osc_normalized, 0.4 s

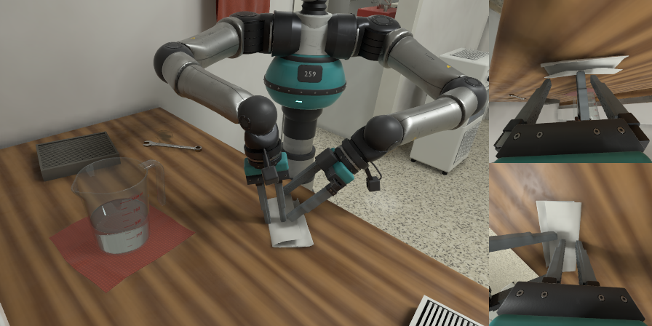R 465 -92 916, -1 20 -98, 3 -98 -21, 20. L 440 -61 936, 6 -71 -70, 100 8 0, 80. Camera 1064 -143 1390, -86 -2 -51, -4 100 3

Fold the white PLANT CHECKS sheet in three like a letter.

[0.005, -0.018, 0.020, 0.282, 0.008, 0.000, 0.50, 0.014, -0.175, -0.064, 0.000, 0.000, 0.000, -1.00]
